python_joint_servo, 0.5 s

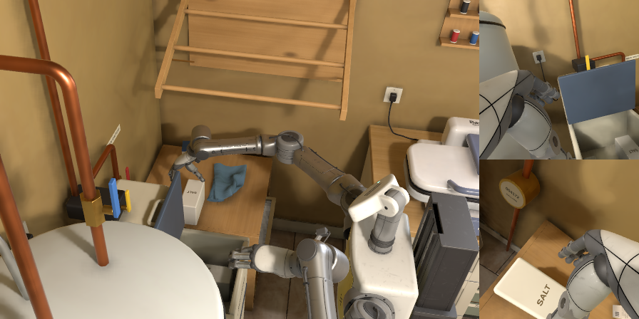R joints 66 67 -63 68 83 -64 15, 743 -520 178, -24 0 -97, 97 1 -24, 104, tips 9 -10 133, 25 113 135, 6 112 136, -11 113 131. L joints 110 96 -48 135 -83 76 -92, 388 166 555, 34 -40 -85, -94 -12 -32, 104, tips 9 10 133, 25 -112 135, 6 -113 135, -11 -113 131. Torso joints 450. Camera 330 1039 1595, 10 -77 -63, -99 -16 4
right.servo_j([1.146, 1.166, -1.107, 1.190, 1.457, -1.123, 0.264])
right.gripper.move(0.104)
right.move_thumb(0.009, -0.010, 0.133)
right.move_index(0.025, 0.113, 0.135)
right.move_middle(0.006, 0.112, 0.136)
right.move_ring(-0.011, 0.113, 0.131)
left.servo_j([1.924, 1.681, -0.833, 2.356, -1.448, 1.330, -1.604])
left.gripper.move(0.104)
left.move_thumb(0.009, 0.010, 0.133)
left.move_index(0.025, -0.112, 0.135)
left.move_middle(0.006, -0.113, 0.135)
left.move_ring(-0.011, -0.113, 0.131)
torso.move(0.450)

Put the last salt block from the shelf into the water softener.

right.servo_j([1.077, 1.162, -1.111, 1.222, 1.419, -1.061, 0.306])
right.move_thumb(0.008, -0.010, 0.132)
right.move_index(0.025, 0.113, 0.134)
left.servo_j([1.924, 1.680, -0.833, 2.356, -1.448, 1.330, -1.604])
